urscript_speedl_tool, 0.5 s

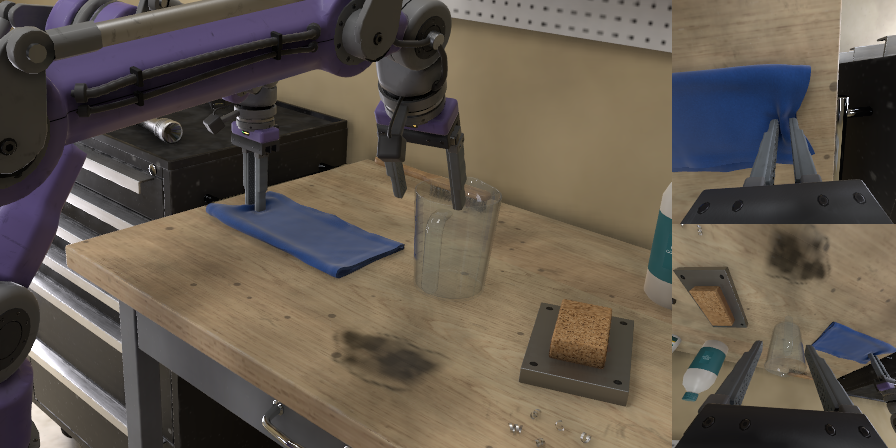R 122 322 898, 22 87 45, -89 0 45, 62. L -119 502 1318, 0 100 1, -70 0 71, 15. Camera 520, 2 38 93, 100 -4 0

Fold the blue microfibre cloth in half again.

speedl(in_tool([0.000, 0.000, 0.000, 0.00, 0.00, 0.00]), a=5) # right
rq_move(56) # right
speedl(in_tool([-0.001, -0.015, 0.000, 0.01, 0.01, 0.01]), a=5) # left
rq_move(239) # left
